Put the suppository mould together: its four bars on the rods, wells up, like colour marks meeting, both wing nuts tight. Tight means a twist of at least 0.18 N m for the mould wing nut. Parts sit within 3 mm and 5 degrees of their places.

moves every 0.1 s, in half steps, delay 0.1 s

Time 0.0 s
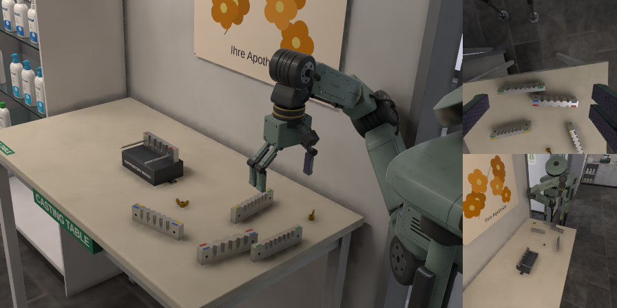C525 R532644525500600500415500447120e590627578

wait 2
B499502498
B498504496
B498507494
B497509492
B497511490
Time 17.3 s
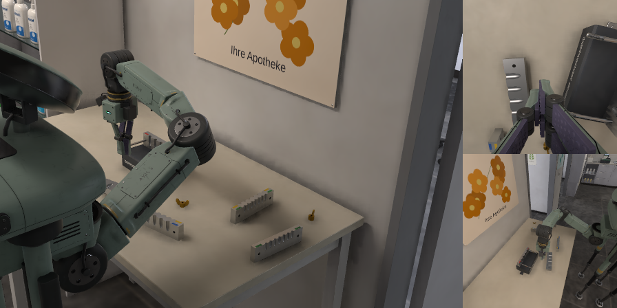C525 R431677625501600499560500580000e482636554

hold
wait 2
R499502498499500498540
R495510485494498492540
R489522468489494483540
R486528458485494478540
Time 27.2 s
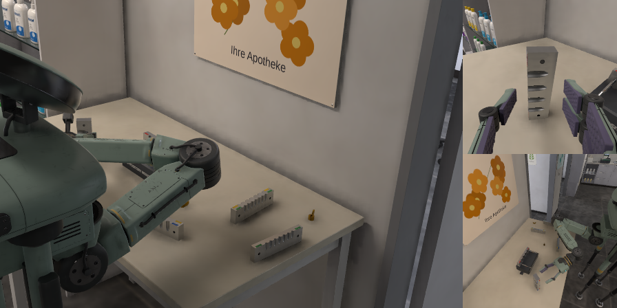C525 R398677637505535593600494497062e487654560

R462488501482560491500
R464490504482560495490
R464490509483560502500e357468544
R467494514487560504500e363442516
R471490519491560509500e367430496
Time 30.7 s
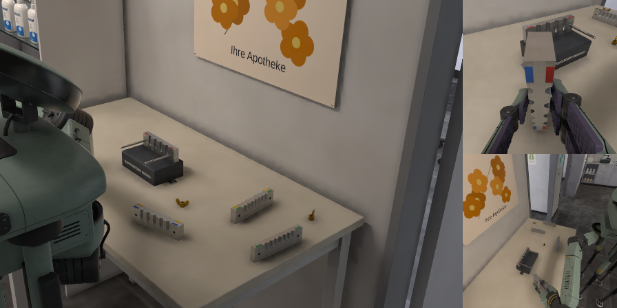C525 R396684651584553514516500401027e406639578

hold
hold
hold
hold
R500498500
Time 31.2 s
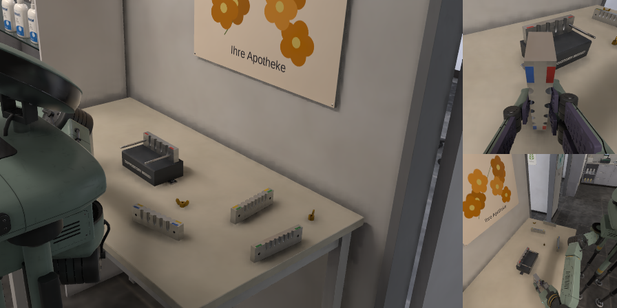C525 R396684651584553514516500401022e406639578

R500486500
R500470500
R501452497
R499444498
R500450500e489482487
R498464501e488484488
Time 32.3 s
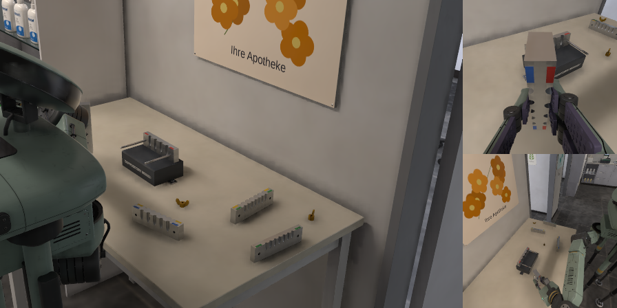C525 R396671651584553514516500401022e405634575

R508506489494484523500e580482505
R513504480489474537500e617478503
R511504477484468545500e632480496
R512506474479464548500e632488488
R512508474477462549500e628510493
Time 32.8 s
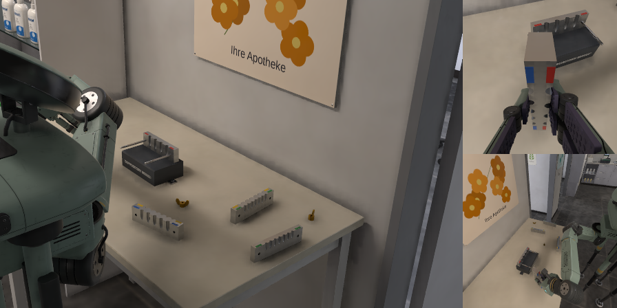C525 R398673647562575523536499407022e425630576

R511512472474462546500e616524492
R511512472471464545500
R511514472467464543500
R511514472465462542500
R512516470462462541500
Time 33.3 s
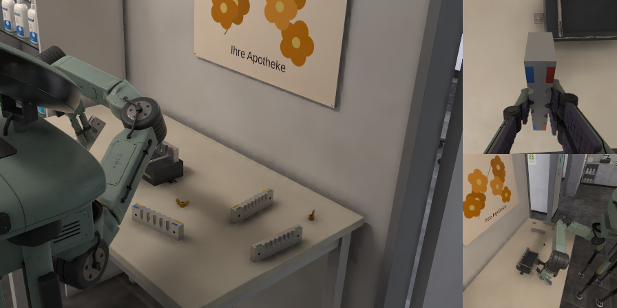C525 R400676641525595517562498422022e453634573

R510518471460464537500
R510520471459464534500e520546513
R510522471457462530500e504548518
R512522470453462527500e491536518
R512524470453464523500e478520518
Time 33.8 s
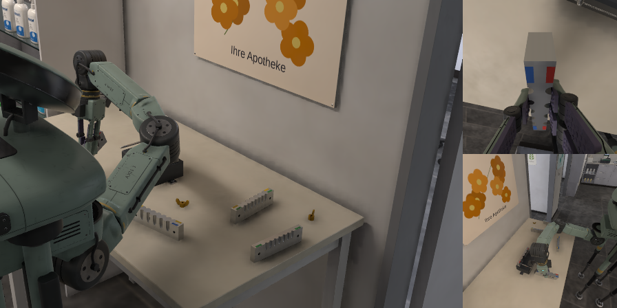C525 R404682633490598480587499451022e462647575

R511528472458468518500e473504513
R508534476465472515500e470492508
R507538488478484511500e484494503
R505540496491492504500e497508504
R502536499e504514505
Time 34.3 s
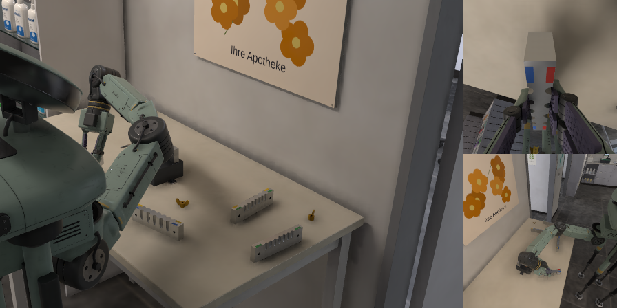C525 R406691627485585450596500472022e456649578

R500528500e505512502
R500516500e504506500
hold
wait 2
R500500500
R500502500
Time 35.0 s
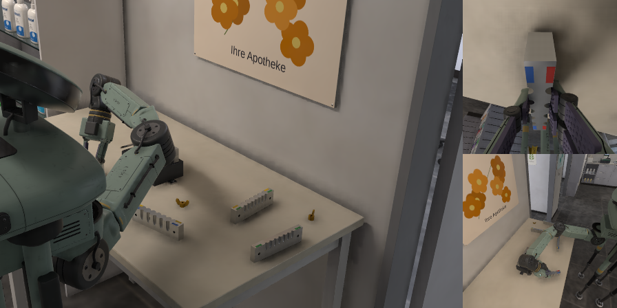C525 R406696627486585449596500473022e458651579

R500506500
R500506500
R500506500
R500506500
R500498500
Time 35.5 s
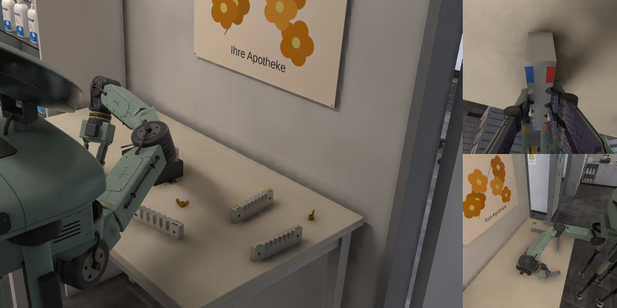C525 R406697627486585449596500473022e458652579

hold
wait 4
R500500500500500500514
hold
hold
hold
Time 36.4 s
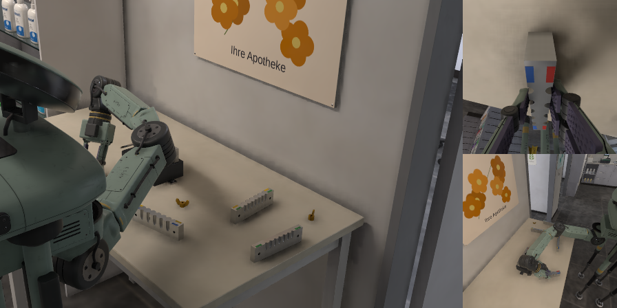C525 R406697627486585449596500473030e458652579

hold
hold
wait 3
R499498498510500497500
R498498496520500495500
R499496494528500493500
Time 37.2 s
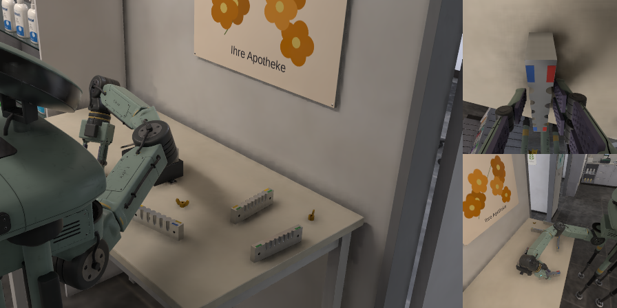C525 R406697627487587453596500473036e459651578

R500498496531500491500
R500498496533500490500
R500500496533500490500e535474467
R500502496534500492500e538490473
R499502494534498492500e538502477
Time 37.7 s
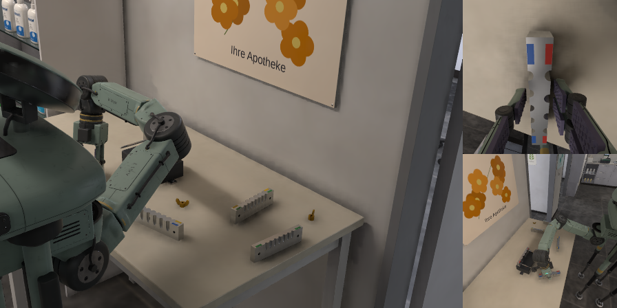C525 R406697625495598480596500473036e467642570

R497500495530498492500e532510484
R498500496523500493500e524516490
R499500498513502496500
hold
hold
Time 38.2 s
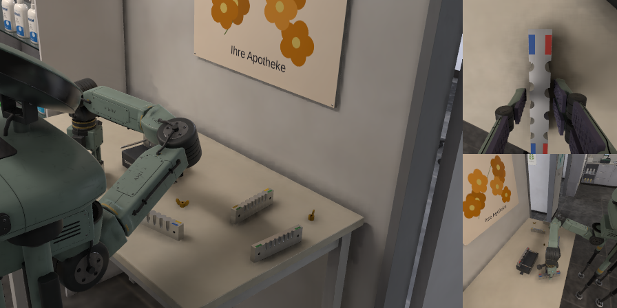C525 R405697625500600500596500473036e474644567

R500500500500500500494
hold
hold
hold
R500500500500500500470
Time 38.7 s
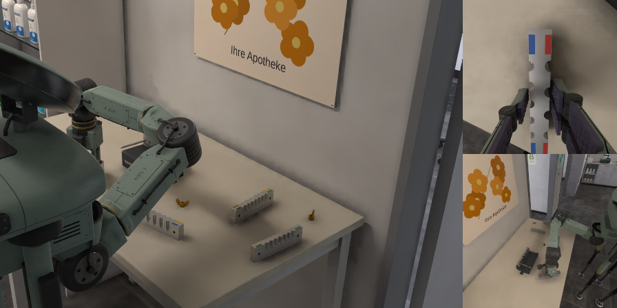C525 R405697624501600500596500473030e474644566

hold
hold
hold
hold
hold
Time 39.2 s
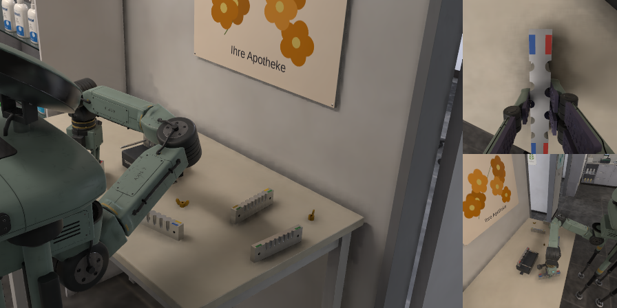C525 R405697625501600500596500473022e474644566

hold
R500486500
R499468498
R499446498
R499430498
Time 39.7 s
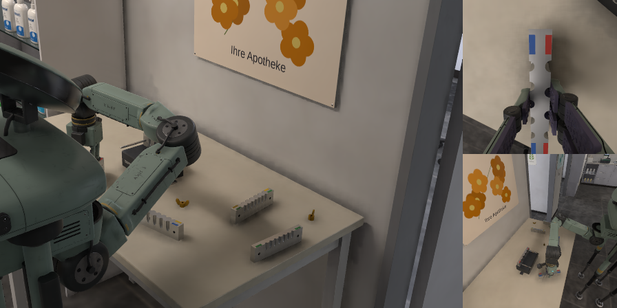C525 R405694624500600500596500473022e474643566

R500436500
R500456500
R501476502
hold
hold
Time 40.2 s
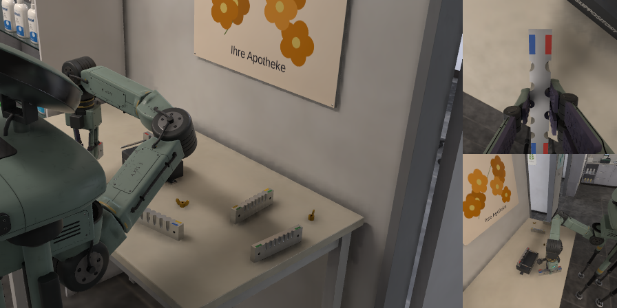C525 R406682624500600500596500473022e472637565

hold
R510498502500484500500
R525498506500466500500
R541500511500450500500
R551500513500440500500
R554500514500434500500
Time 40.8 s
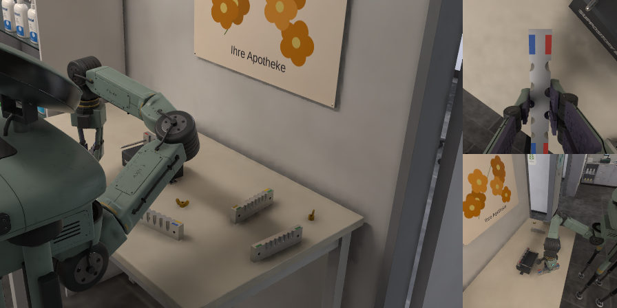C525 R410682626500600500600500494022e474640564

R555498513500430500500
R554498514500430500500
R554500514500432500500
R549506518499448498500
R544512521499466498500
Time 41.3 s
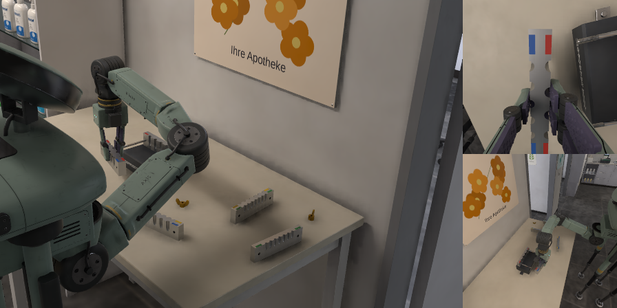C525 R424682629500600501585500553022e481646562

R535510521500482500500
R526506516
R514500511
Re500506504
hold
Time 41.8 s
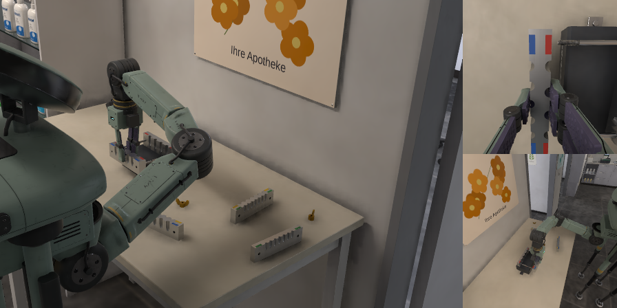C525 R432685634499600500575500566022e482649562

hold
hold
R501498502502500499500
R503498505
R504498507
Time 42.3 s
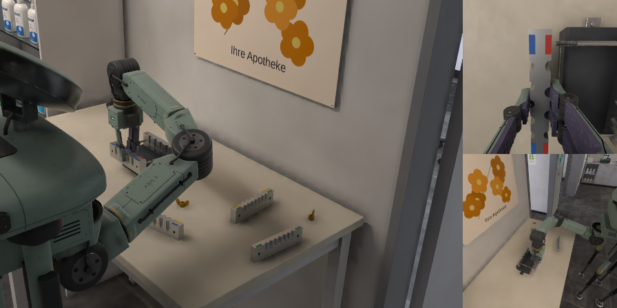C525 R432685634500600501575500566022e482649563

R504496507
R505496506
R507498505
R508500507
R508500507
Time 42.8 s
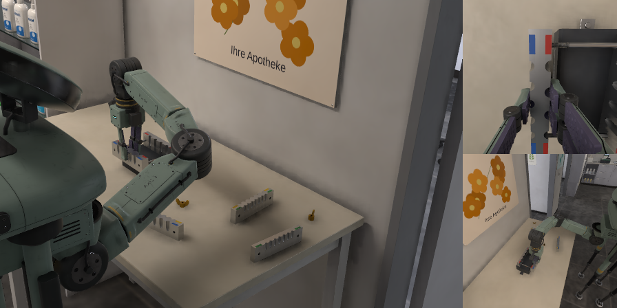C525 R434685636500600501575499566022e482649563

R510498506
R510498506500498500500
R510500506498496501500
R509500505498496501500
R510500506
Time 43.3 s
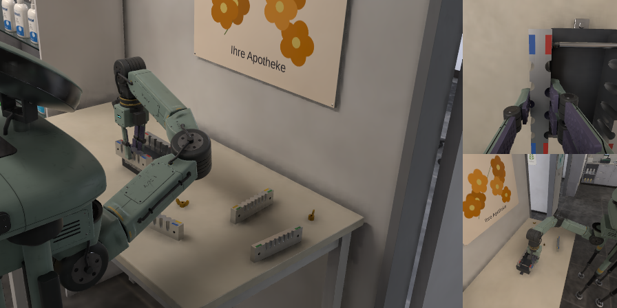C525 R436685638500600500574500567022e482650564

R510500506
R510500506
R512500507
R511500508
R508498507502502499500
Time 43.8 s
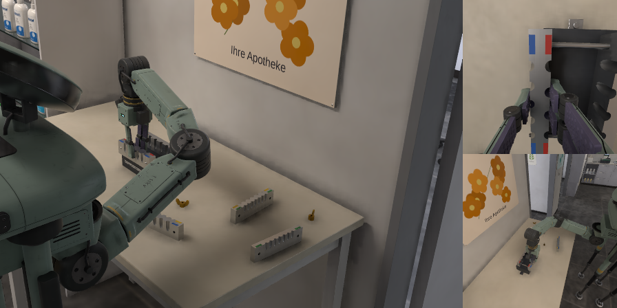C525 R438685640499600500574500567022e481650564

R508498507502504499500
R509496509502504499500
R509498509
R506498508
R507498505
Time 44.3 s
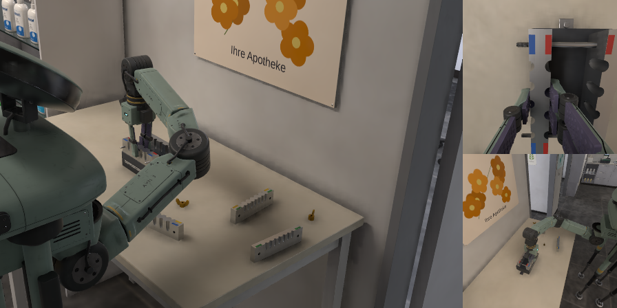C525 R441685642500600501575499566022e481650564

R508498507
R508498507
R508498507
R507498505
R508498507
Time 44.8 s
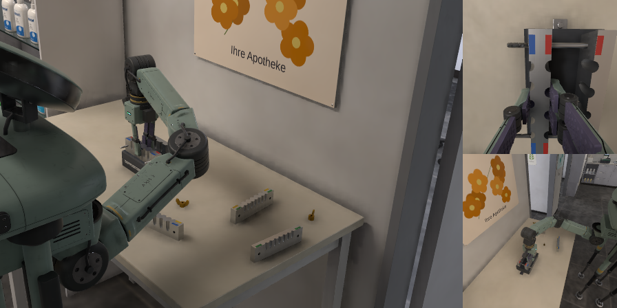C525 R443685644500600501575499566022e480650565

R508498507
R508498507
R508496507
R508496507
R508496507
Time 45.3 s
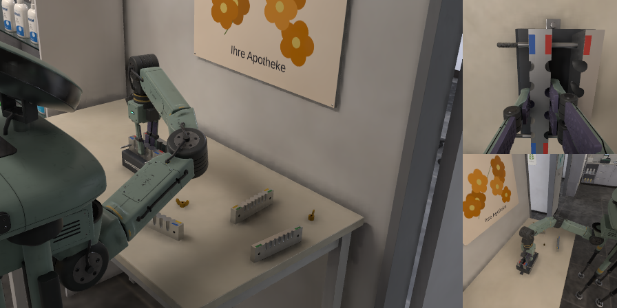C525 R445685646500600501575499566022e479650566

R508498507
R508498507
R508496507
hold
hold
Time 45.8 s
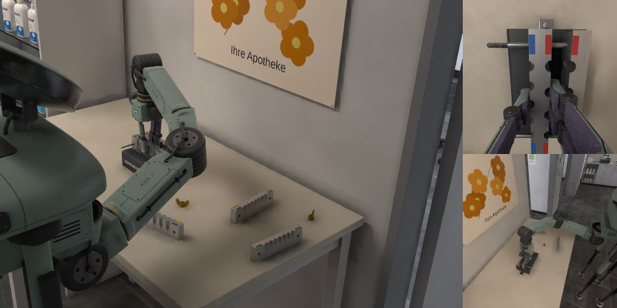C525 R447685647500600501575500566022e478650566

hold
R500500500500500500515
R500500500500500500505
hold
hold
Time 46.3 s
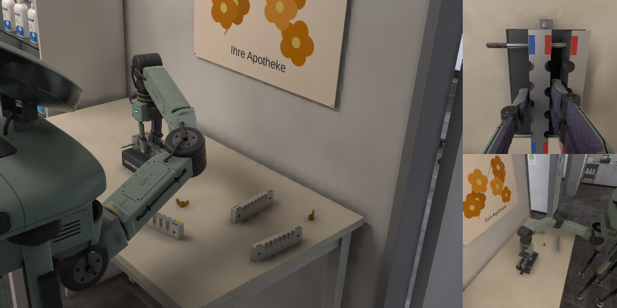C525 R447684647500600501575499566027e478650566

R500488500
R500468500
R500450496500504500500
R499440489500510500500
R504454476500524500519
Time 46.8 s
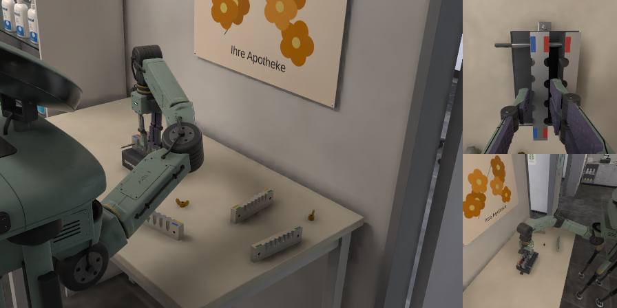C525 R447677647500600501577499564027e477647566

R507480456500544500500
R515504439500562500500
R517512429498572501500
R517512425498576501500
R515514421498580501500
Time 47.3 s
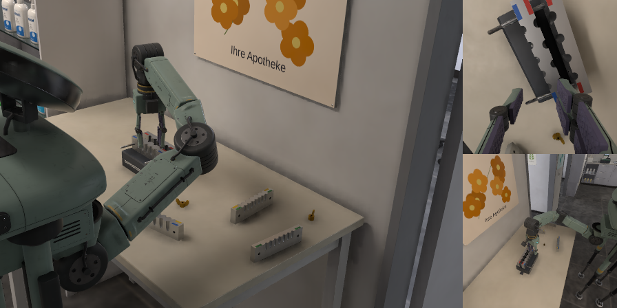C525 R450674633501600501598499522046e485643557

R514512424499578503500
R515512426499578503500
R515512426498580501500e535488431
R512510425498580501500
R513510422498580501500
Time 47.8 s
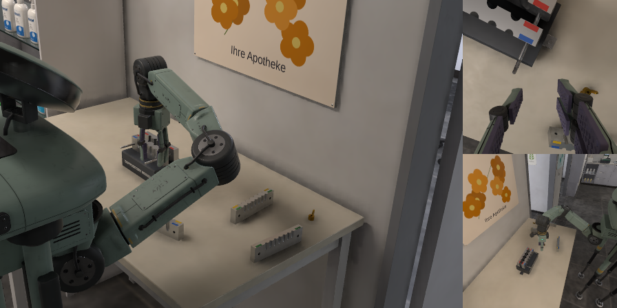C525 R453678614501600501589500454046e496639540

R516510423499578503500
R518512422499578503500e528504430
R518510422498580501500e526510431
R517510425498578501500e519504430
R515508426498578501500e519508430
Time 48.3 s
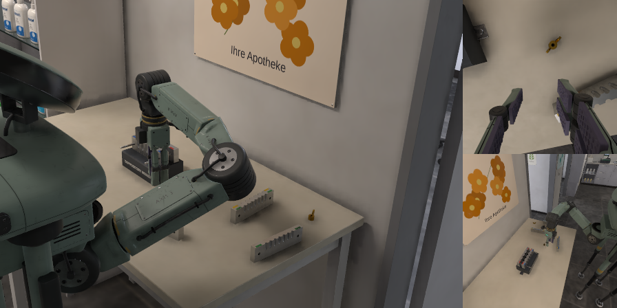C525 R457680594501600501537501407046e503637520

R517510425498578501500e515504426
R517512425498578501500e505490415
R517512425498578501500
R516510428498574501500
R514508442499560503500
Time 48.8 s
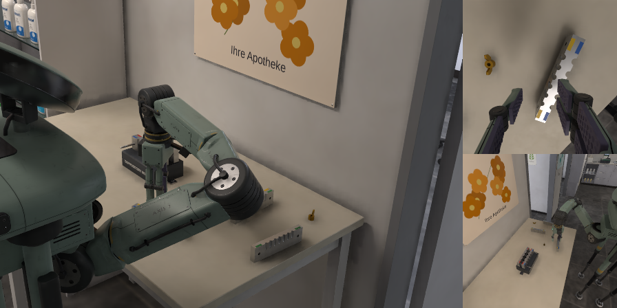C525 R461683575501600501469501405046e505636499

R510506457498546501500
R506504475498528501500
R502502490498512501500
hold
R502500499500500500500
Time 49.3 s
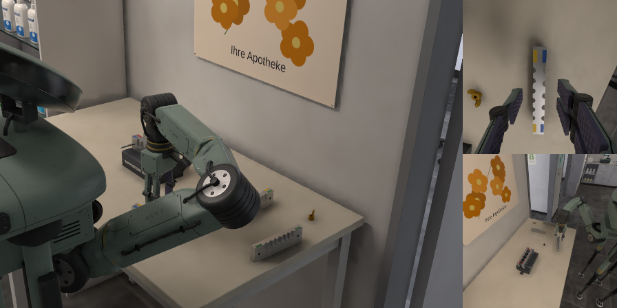C525 R463684567500600500442500418046e502632486

hold
hold
R491512509e514520524
R484528517500502500500e524536540
R487546515e523536533
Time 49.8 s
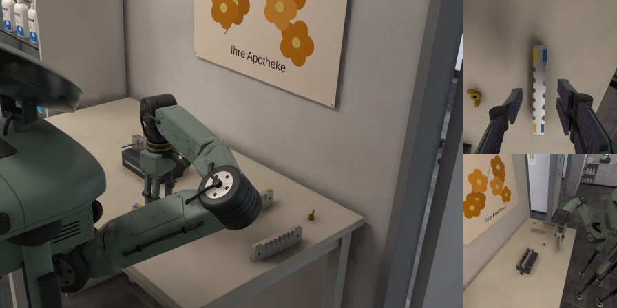C525 R462685568500600500442500418046e503634487

R495556507500502500488e514526515
R498550501e509518505
R498538501
R498518501
hold
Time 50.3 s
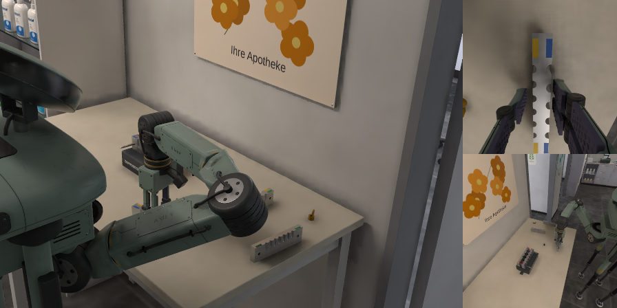C525 R461697569500600500441500419034e507640492

R500500500
R502500499500500500494
hold
hold
hold
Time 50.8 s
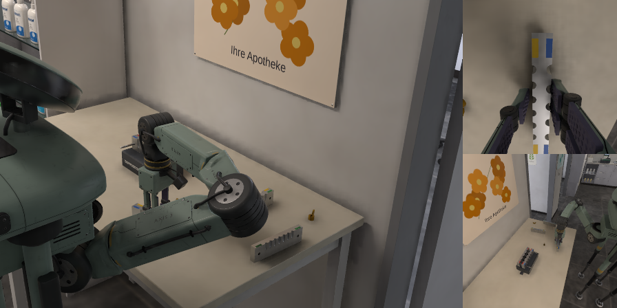C525 R461697569500600500441500419028e507640491

R500500500500500500472
hold
hold
hold
hold
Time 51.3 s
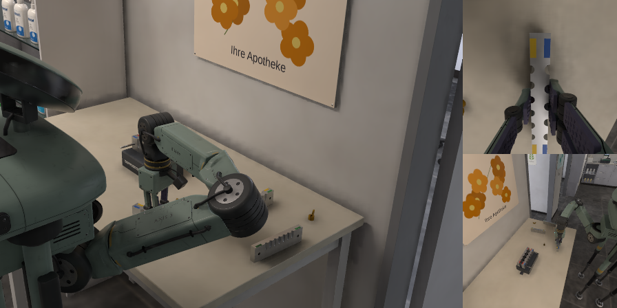C525 R461697569500600500442500419020e507640491

hold
R500498500
R500484500
R500466500
R500446500
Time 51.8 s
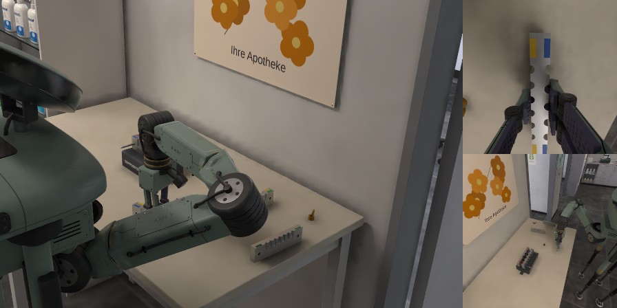C525 R461695569500600500441500419020e507640491

R498434501
R498440501
R500458500e495490503
R500478500
hold
